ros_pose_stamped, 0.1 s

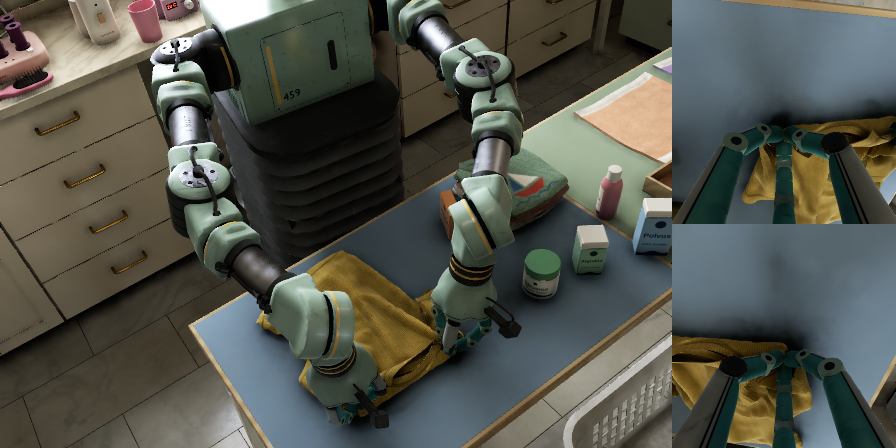R 658 -209 845, -8 11 -99, -37 -92 -8, 2, tips 0 -9 145, 6 5 145, -8 5 145. L 643 -30 844, 3 -20 -98, 62 -77 18, 1, tips 0 9 145, 8 -4 144, -7 -4 145. Base. Camera 1143 -354 1704, -68 23 -70, 43 89 -12
right_pose: {position: {x: 0.6583, y: -0.2094, z: 0.8448}, orientation: {x: -0.980, y: 0.188, z: 0.050, w: 0.049}}
right_gripper: {position: 0.0017}
right_thumb: {thumb_x: 0.0000, thumb_y: -0.0090, thumb_z: 0.1452}
right_index: {index_x: 0.0063, index_y: 0.0046, index_z: 0.1451}
right_middle: {middle_x: -0.0082, middle_y: 0.0051, middle_z: 0.1450}
left_pose: {position: {x: 0.6432, y: -0.0298, z: 0.8436}, orientation: {x: 0.939, y: 0.327, z: -0.020, w: 0.101}}
left_gripper: {position: 0.0014}
left_thumb: {thumb_x: 0.0000, thumb_y: 0.0088, thumb_z: 0.1451}
left_index: {index_x: 0.0081, index_y: -0.0041, index_z: 0.1444}
left_middle: {middle_x: -0.0072, middle_y: -0.0038, middle_z: 0.1450}
base: {forward: 0.0000, left: 0.0000, turn_left: 0.000}

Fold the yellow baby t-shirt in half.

right_pose: {position: {x: 0.6590, y: -0.2098, z: 0.8438}, orientation: {x: -0.980, y: 0.189, z: 0.049, w: 0.048}}
right_gripper: {position: 0.0141}
right_thumb: {thumb_x: 0.0000, thumb_y: 0.0095, thumb_z: 0.1342}
right_index: {index_x: -0.0163, index_y: -0.0094, index_z: 0.1271}
right_middle: {middle_x: 0.0138, middle_y: -0.0084, middle_z: 0.1279}
left_pose: {position: {x: 0.6437, y: -0.0292, z: 0.8428}, orientation: {x: 0.939, y: 0.328, z: -0.019, w: 0.100}}
left_gripper: {position: 0.0122}
left_thumb: {thumb_x: 0.0000, thumb_y: -0.0090, thumb_z: 0.1344}
left_index: {index_x: -0.0137, index_y: 0.0077, index_z: 0.1287}
left_middle: {middle_x: 0.0159, middle_y: 0.0090, middle_z: 0.1269}
